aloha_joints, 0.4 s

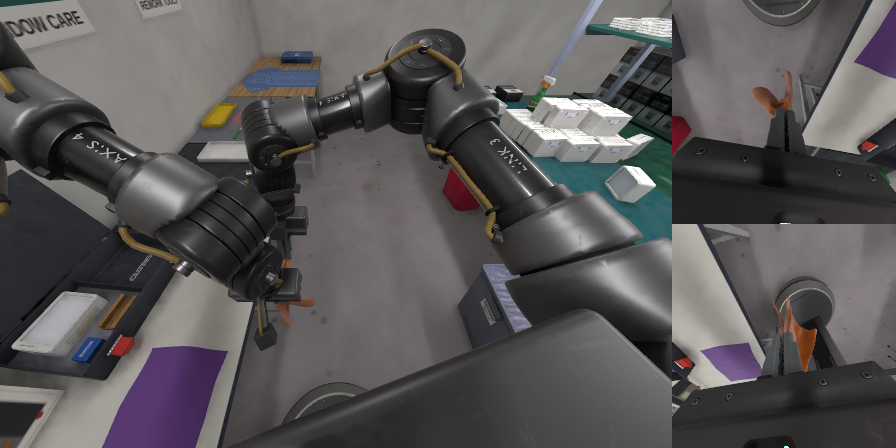R joints 107 2 -108 94 -66 26 21, 456 -2 218, -20 7 -98, -29 -96 -1, 3. L joints 115 -3 -108 135 -65 -6 -151, 352 30 216, 20 -6 -98, 29 96 0, 2. Torso joints 776. Base. Head -17 48. Camera 125 -24 670, 64 -20 -75, -29 -96 0
[2.009, -0.055, -1.878, 2.364, -1.138, -0.096, -2.631, 0.02, 1.861, 0.035, -1.888, 1.647, -1.160, 0.462, 0.365, 0.03, 0.776, 0.000, 0.000, 0.000, -0.299, 0.841]

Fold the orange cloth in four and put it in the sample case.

[2.004, -0.046, -1.881, 2.353, -1.137, -0.092, -2.651, 0.04, 1.860, 0.032, -1.893, 1.631, -1.161, 0.469, 0.353, 0.01, 0.776, 0.044, 0.000, -0.003, -0.296, 0.841]
